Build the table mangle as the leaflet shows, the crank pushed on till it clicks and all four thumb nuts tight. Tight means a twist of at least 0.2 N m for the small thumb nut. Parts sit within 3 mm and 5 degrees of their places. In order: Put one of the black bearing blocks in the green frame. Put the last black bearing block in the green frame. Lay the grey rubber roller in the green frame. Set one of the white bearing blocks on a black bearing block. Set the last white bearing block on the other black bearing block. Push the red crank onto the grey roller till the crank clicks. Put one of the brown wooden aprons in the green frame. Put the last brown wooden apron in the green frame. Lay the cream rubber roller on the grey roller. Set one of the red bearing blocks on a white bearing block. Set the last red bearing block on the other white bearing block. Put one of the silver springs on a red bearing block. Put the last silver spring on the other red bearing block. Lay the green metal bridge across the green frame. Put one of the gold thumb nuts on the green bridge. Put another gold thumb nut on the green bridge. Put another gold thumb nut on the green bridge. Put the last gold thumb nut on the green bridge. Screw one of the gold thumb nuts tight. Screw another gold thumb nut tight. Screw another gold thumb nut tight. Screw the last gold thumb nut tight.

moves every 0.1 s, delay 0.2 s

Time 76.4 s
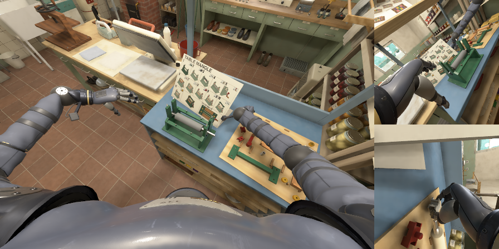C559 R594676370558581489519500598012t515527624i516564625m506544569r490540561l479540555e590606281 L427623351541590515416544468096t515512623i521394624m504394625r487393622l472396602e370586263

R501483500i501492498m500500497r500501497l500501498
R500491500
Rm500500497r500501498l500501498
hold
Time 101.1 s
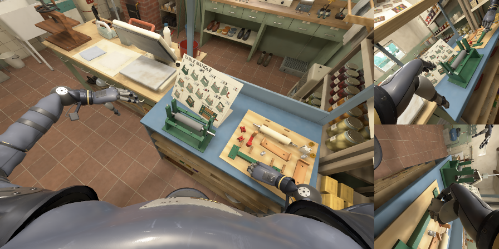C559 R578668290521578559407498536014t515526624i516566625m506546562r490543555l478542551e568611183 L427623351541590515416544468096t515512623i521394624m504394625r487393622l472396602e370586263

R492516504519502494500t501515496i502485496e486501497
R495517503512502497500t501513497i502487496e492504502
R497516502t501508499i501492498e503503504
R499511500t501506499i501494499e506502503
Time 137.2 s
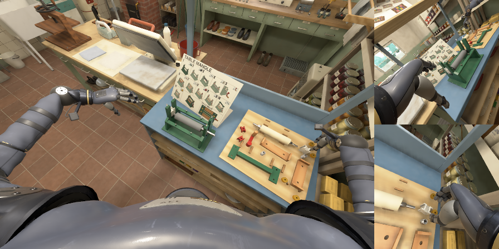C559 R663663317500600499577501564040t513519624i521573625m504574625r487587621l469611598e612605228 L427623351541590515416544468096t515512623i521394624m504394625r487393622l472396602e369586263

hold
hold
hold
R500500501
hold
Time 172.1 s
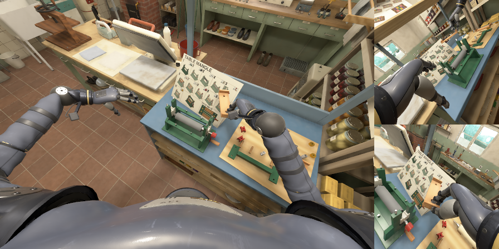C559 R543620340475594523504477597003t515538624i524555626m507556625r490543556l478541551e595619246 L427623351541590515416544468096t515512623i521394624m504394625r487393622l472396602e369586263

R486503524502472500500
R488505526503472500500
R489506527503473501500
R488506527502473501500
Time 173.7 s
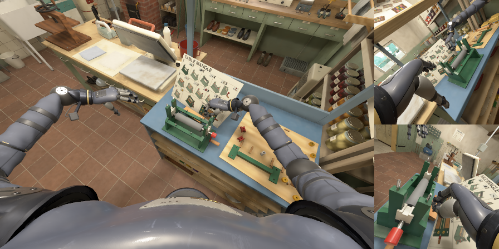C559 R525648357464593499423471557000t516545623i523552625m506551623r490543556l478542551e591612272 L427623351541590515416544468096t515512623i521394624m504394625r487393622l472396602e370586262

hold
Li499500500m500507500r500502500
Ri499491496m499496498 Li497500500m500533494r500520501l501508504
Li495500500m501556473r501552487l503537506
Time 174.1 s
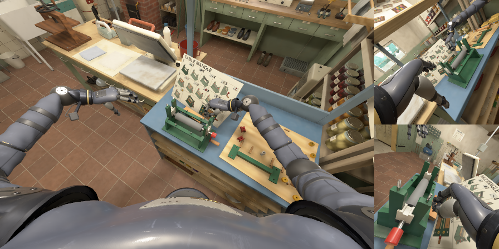C559 R525648357464593499423471557000t516545623i523552625m506551623r490543556l478542551e590612272 L427623351541590515416544468096t515512623i521394624m504395625r487393622l472396602e369586263

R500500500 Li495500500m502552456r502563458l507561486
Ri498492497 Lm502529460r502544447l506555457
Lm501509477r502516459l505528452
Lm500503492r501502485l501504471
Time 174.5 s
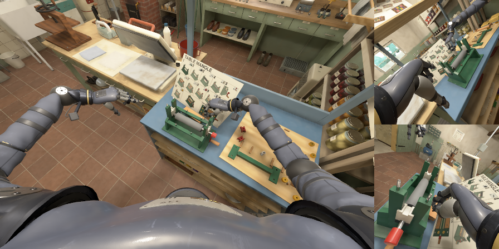C559 R525648357464593499423471557000t516545623i524551625m506551623r490543556l478542551e591612272 L427623351541590515416544468072t515512623i515395624m506455585r489459585l478457590e369586263

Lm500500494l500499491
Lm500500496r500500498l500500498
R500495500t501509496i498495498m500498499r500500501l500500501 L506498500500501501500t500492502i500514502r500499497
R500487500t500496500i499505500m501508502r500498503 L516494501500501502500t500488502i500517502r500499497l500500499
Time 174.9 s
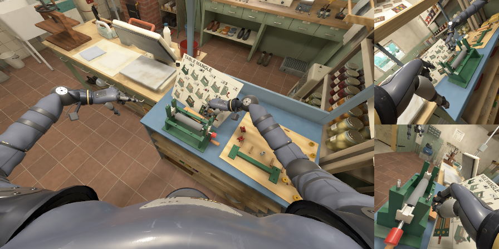C559 R525648357464593499423471557000t516545623i524551625m506551623r490543556l478542551e590612272 L427623351541590515416544468072t515512623i515395624m506456575r490461569l479461561e369586263

R502476502t499480502i500518501m501516502r500499505l501499504 L528490503499502503500t500489501i500515501
R504465504t499475502i501522501m500521502r500498506l501498505 L541486504499502505500t500489500i500511500
R505459506i500518500m500517501 L548485505499502506500t500491500i500504500
R506457507r500500502 L550486505498503506500t500490500i500504500e513501529
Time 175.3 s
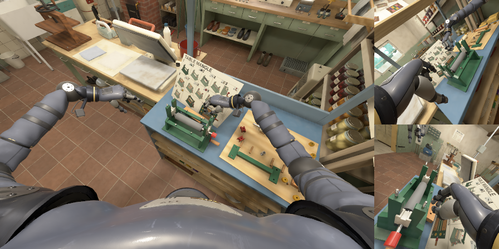C559 R526638358464593499423471557020t515530624i524566626m506565625r490541561l478541554e593609274 L439619352537592513413539470050t515499625i515413626m506457574r490460566l479461560e372586268

R511458500501497500500r500500502l500500502 L551489505498503506500t500498500i500503500
R518462487503493499500r500500502 L551492504498502506500t500486499i501517498m500500498r500500498l500500498
R523470475504490498500l500500502 L545495503499502505500t500498500i500502500m501500500r500500499l501500500
R526477466505488497500r500500502 L535496502499502504500t500498500l501500500
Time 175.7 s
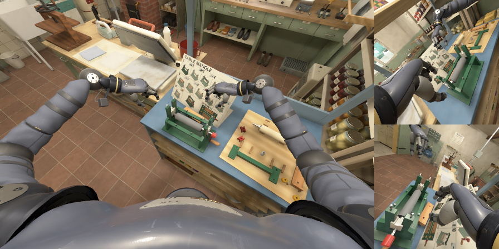C559 R531620356465594500420471553040t515519624i524574625m506574625r490541564l478540558e599603276 L461615354528596508409529472037t515491625i515420625m506457574r490460566l479461559e380588282

R527482462505488497500 L522498501t499502500m500500501r500500501l500500501
R527485461505487497500r500499501
R527488461505486496500l501499501 L500500500
R527491461505487496500
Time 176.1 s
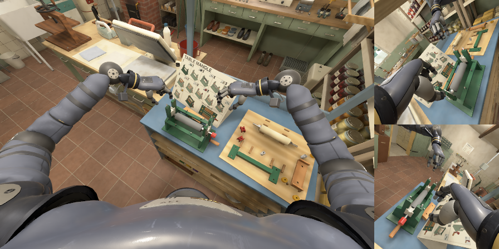C559 R542611341470595502411471535040t515519624i524575625m506575625r490541566l478540559e610598267 L471614355525597507407526474035t515488625i515419626m506457574r490460566l479461560e385590289

R524493466504488497500
R519496474503491498500 Lt501500500
R512498484502494499500
R505500493 L500500500
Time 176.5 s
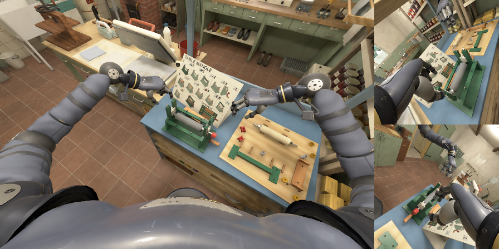C559 R553608327474596504405474517040t515519624i524575625m506575625r490540566l479539560e619592256 L471614355525597507407526474035t515487625i515419626m506457574r490460566l479461560e386590289

hold
hold
hold
B500500502
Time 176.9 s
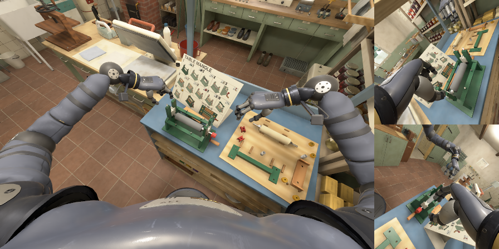C559 R554608325474597504405474515040t515519624i524575625m506575625r490540566l479539560e620592254 L471614355525597507407526474035t515488625i515419626m506457574r490460566l479461560e386590289

B500500508
B500500518
B500500528
R498500501 L497500500 B500500537
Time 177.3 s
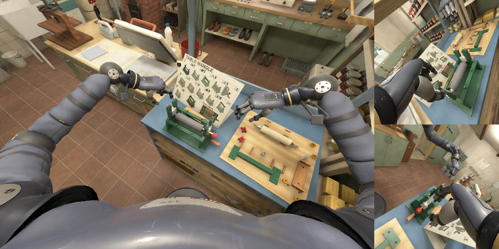C559 R554608325474596504405474515040t515519624i524575625m506575625r490540566l479539560e620592254 L471614355525597507407526474035t515488625i515419626m506457574r490460566l479461560e385590289

B500500545
B500500552
R499499500 B500500558
B500500564
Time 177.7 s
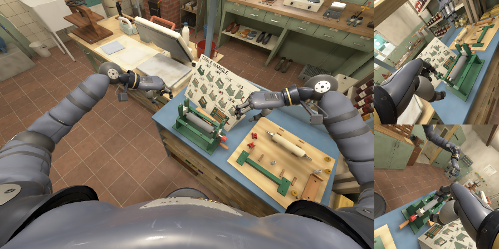C559 R554608325474597504405474515040t515519624i524575625m506575625r490540566l479539560e620592254 L470614355525597507407526474035t515488625i515419626m506457574r490460566l479461560e385590289

B500500570
B500500574
L498500499 B500500577
R499500499 B501500579
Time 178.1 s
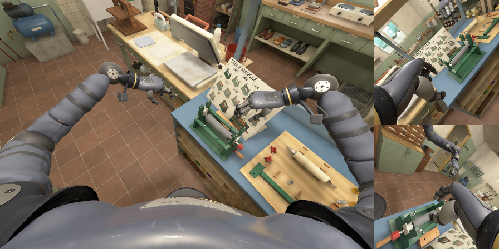C559 R554608325474597504405474515040t515519624i524575625m506575625r490540566l479539560e621592251 L470614355525597507407526474035t515488625i515419626m506457574r490460566l479461560e387590292

B501500580
B500500579
R500500500 B500500578
B500500575
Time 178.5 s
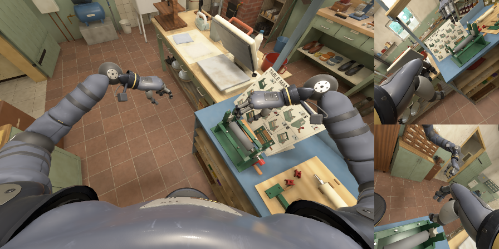C559 R554608325474597504405474515040t515519624i524575625m506575625r490540566l479539560e620592254 L470614354525597507407526474035t515488625i515419626m506457574r490460566l479461560e385589288

B500500572
B500500567
L501500500 B501500561
B501500555
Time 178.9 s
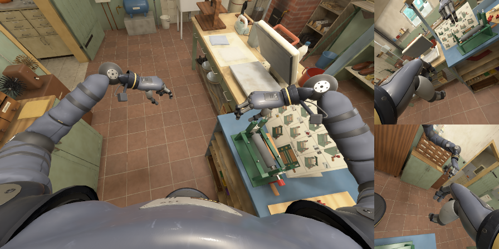C559 R554608325474597504405474515040t515519624i524575625m506575625r490540566l479539560e620592255 L470614354525597507407526474035t515488625i515419626m506457574r490460566l479461560e385589288

B500500548
R501500499 B500500540
L501499499 B500500531
B500500522
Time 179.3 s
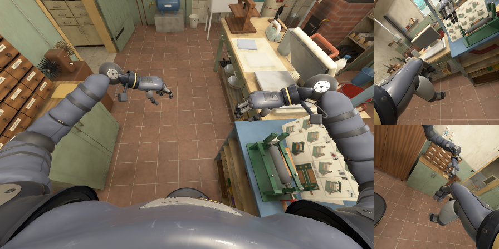C559 R554608325474597504405474515040t515519624i524575625m506575625r490540566l479539560e620592254 L470614355525597507407526474035t515488625i515419626m506457574r490460566l479461560e385590288

R502500500 L502500500 B500500512
B501500504
B507500500
R501500500 B517500500
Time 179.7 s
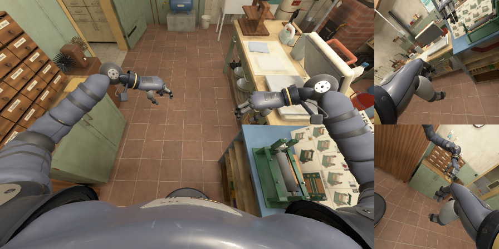C559 R554608325474597504405474515040t515519624i524575625m506575625r490540566l479539560e620592255 L471614355525597507407526474035t515488625i515419626m506457574r490460566l479461560e386590289

B528500500
B537500501
B545500501
B553500501
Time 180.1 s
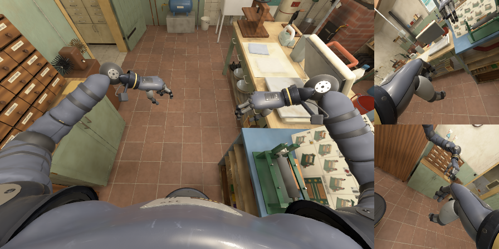C558 R554608325474597504405474515040t515519624i524575625m506575625r490540566l479539560e620592255 L471614355525597508407526474035t515488625i515419626m506457574r490460566l479461560e385590290

B559500501
B562500501
B565500501
B566500500
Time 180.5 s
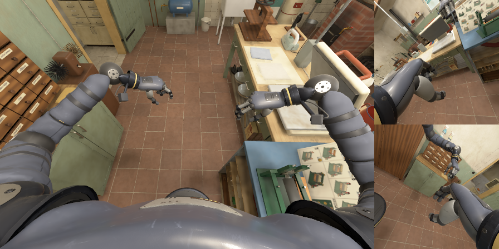C559 R554608325474597504405474515040t515519624i524575625m506575625r490540566l479539560e620592255 L471614355525597507407526474035t515488625i515419626m506457574r490460566l479461560e385590289

B565500500
B562500500
B557500500
B551500500
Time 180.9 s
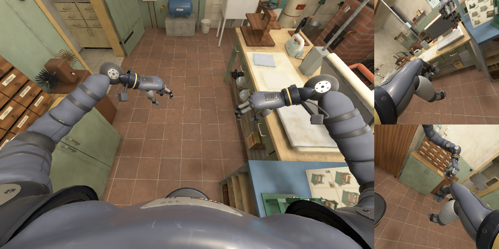C559 R554608325474597504405474515040t515519624i524575625m506575625r490540566l479539560e620592254 L471614354525597507407526474035t515488625i515419626m506457574r490460566l479461560e385590288

B543500500
B534500500
B525500500
B515500500
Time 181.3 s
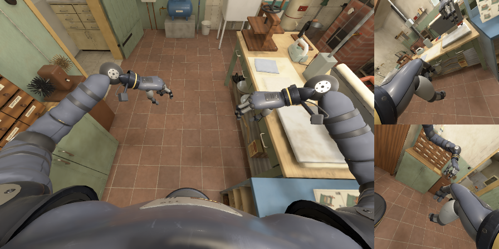C559 R554608324474597504405474515040t515519624i524575625m506575625r490540566l479539560e620592253 L471614354525597507407526474035t515488625i515419626m506457574r490460566l479461560e385590288

hold
B500500495
B500500489
B500500482
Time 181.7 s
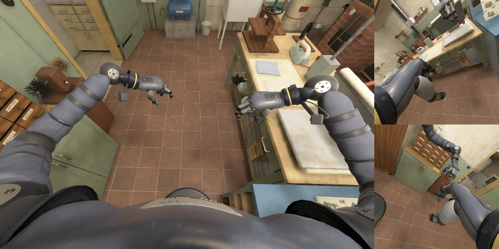C559 R554608325474597504405474515040t515519624i524575625m506575625r490540566l479539560e620592254 L471614355525597507407526474035t515488625i515419626m506457574r490460566l479461560e386590288

B500500477
L502501502 B500500471
R501500500 B500500466
L501499499 B500500461
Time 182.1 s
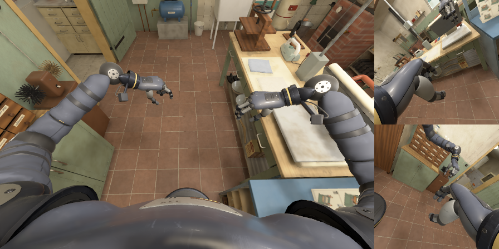C559 R554608325474597504405474515040t515519624i524575625m506575625r490540566l479539560e620592254 L471614354525597507407526474035t515488625i515419626m506457574r490460566l479461560e386590288

B500500456
R501500499 B499500451
B499500446
L501500500 B500500442
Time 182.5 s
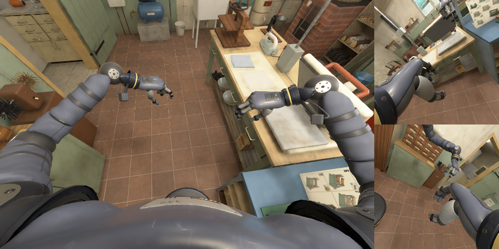C559 R554608325474597504405474515040t515519624i524575625m506575625r490540566l479539560e620592257 L471614355525597507407526474035t515488625i515419626m506457574r490460566l479461560e385590287

B501500437
B500500434
B500500430
B500500427
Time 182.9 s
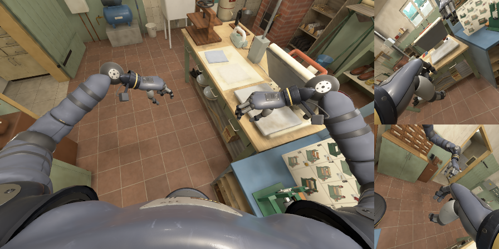C559 R554608325474597504405474515040t515519624i524575625m506575625r490540566l479539560e620592254 L471614355525597507407526474035t515488625i515419626m506457574r490460566l479461560e386590289

B500500424
B500500422
R500500499 B500500420
B500500419
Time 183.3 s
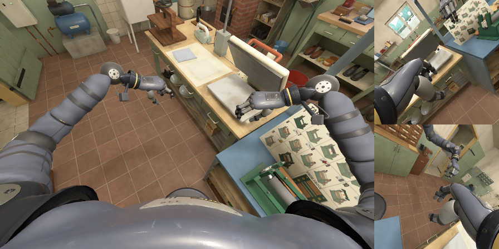C559 R554608325474597504405474515040t515519624i524575625m506575625r490540566l479539560e620592254 L471614355525597507407526474035t515488625i515419626m506457574r490460566l479461560e386590289

B500500417
B500500416
B499500416
B499500417
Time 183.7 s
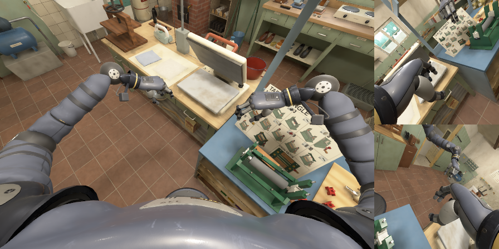C559 R554608324474597504405474515040t515519624i524575625m506575625r490540566l479539560e620592254 L471614355525597507407526474035t515488625i515419626m506457574r490460566l479461560e386590289

R500499499 B500500417
B501500418
B500500419
B500500421
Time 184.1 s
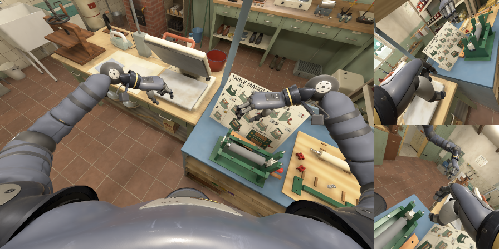C559 R555608325474597504405474515040t515519624i524575625m506575625r490540566l479539560e620592254 L471614355525597507407526474035t515488625i515419626m506457574r490460566l479461560e386590289

B500500424
L500499499 B500500427
B500500430
B500500433
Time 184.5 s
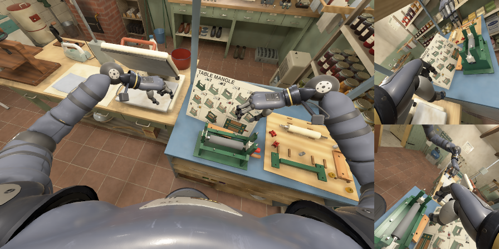C559 R554608324474597504405474515040t515519624i524575625m506575625r490540566l479539560e619592257 L471614355525597507407526474035t515488625i515419626m506457574r490460566l479461560e384590286

B500500438
B500500442
B500500446
B500500451
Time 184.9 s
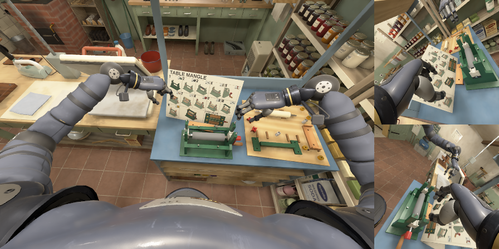C559 R554608324474597504405474515040t515519624i524575625m506575625r490540566l479539560e620592254 L471614355525597507407526474035t515488625i515419626m506457574r490460566l479461560e386590289

R499500500 B500500456
L499500500 B500500461
B500500466
B500500472
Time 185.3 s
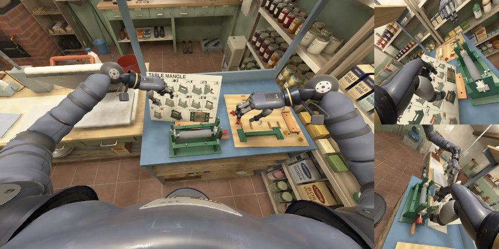C559 R554608325474597504405474515040t515519624i524575625m506575625r490540566l479539560e620592254 L471614355525597507407526474035t515488625i515419626m506457574r490460566l479461560e386590289

L499500499 B500500478
B500500484
R499500500 L498500500 B500499490
hold
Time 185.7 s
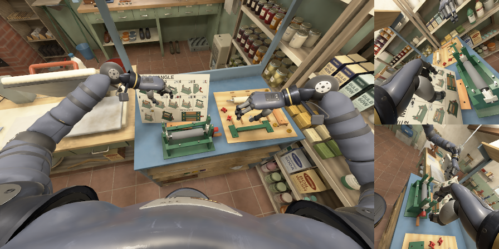C559 R554608325474597504405474515040t515519624i524575625m506575625r490540566l479539560e620592254 L471614355525597507407526474035t515488625i515419626m506457574r490460566l479461560e385590289

L499500500
hold
hold
hold
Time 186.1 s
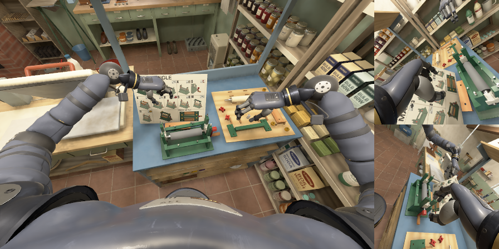C559 R554608325474597504405474515040t515519624i524575625m506575625r490540566l479539560e620592254 L471614355525597507407526474035t515488625i515419626m506457574r490460566l479461560e386590289

L502509501500501499500 B500500500
L503521503500502498500
L505533504501503497500
L506542505501504497500
L507547505501505496500
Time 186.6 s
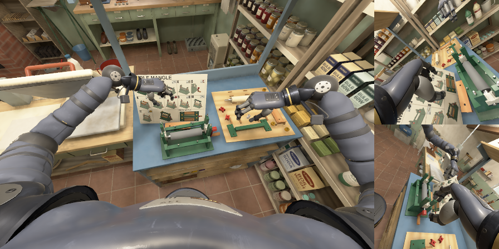C559 R554608325474597504405474515040t515519624i524575625m506575625r490540566l479539560e620592254 L472620356527596507407528476035t515488625i515419626m506457574r490460566l479461560e388594288

L507548505501505496500
L507549505501504497500
L506548505501503497500
L505547504501503497500
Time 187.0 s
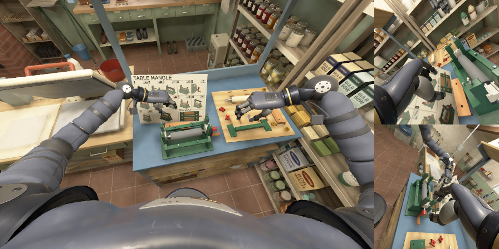C559 R554608325474597504405474515040t515519624i524575625m506575625r490540566l479539560e620592254 L475641358533594506407534483035t515488625i515419626m506457574r490460566l479461560e397603287

L504545503501503498500
L502535502
L501523501
L500511500
